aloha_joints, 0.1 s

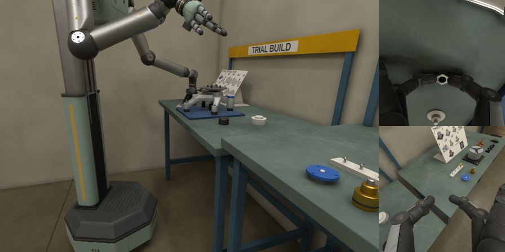R joints 8 29 -11 123 37 -77 97, 610 -396 1194, 76 -36 -54, -43 -90 0, 25, tips 0 -22 145, 23 100 131, 0 21 147, -23 102 129. L joints 17 7 30 59 13 -76 82, 481 478 780, 0 0 -100, 59 -81 -1, 16, tips 0 18 128, 23 -99 132, 0 -15 129, -23 -99 132. Torso joints 932. Base. Camera 558 -1164 1088, -6 96 -28, 100 6 1
[0.290, 0.115, 0.532, 1.035, 0.233, -1.335, 1.434, 0.12, 0.000, 0.018, 0.128, 0.023, -0.099, 0.132, 0.000, -0.015, 0.129, -0.023, -0.099, 0.132, 0.132, 0.504, -0.186, 2.140, 0.649, -1.351, 1.685, 0.20, 0.000, -0.022, 0.145, 0.023, 0.100, 0.131, 0.000, 0.021, 0.147, -0.023, 0.102, 0.129, 0.932, 0.000, 0.000, 0.000]

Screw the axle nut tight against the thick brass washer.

[0.283, 0.109, 0.539, 1.062, 0.231, -1.353, 1.427, 0.00, 0.000, 0.016, 0.127, 0.023, -0.092, 0.138, 0.000, -0.012, 0.128, -0.023, -0.092, 0.138, 0.132, 0.504, -0.185, 2.141, 0.649, -1.351, 1.684, 0.20, 0.000, -0.023, 0.145, 0.023, 0.103, 0.129, 0.000, 0.021, 0.147, -0.023, 0.102, 0.129, 0.932, 0.000, 0.000, -0.001]
